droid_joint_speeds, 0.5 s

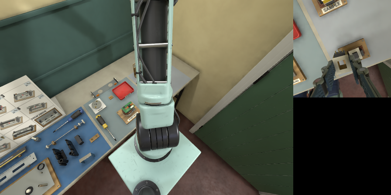R joints 34 29 -16 122 15 31 -54, 299 -297 134, 0 1 -100, -13 -99 -1, 35. Torso joints 405. Base. Camera -30 89 744, 39 -35 -85, -67 -74 0

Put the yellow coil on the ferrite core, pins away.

[0.33, 0.27, 0.17, -0.10, 0.02, -0.19, -0.44, 0.81, 0.000, 0.000, 0.000, 0.000]
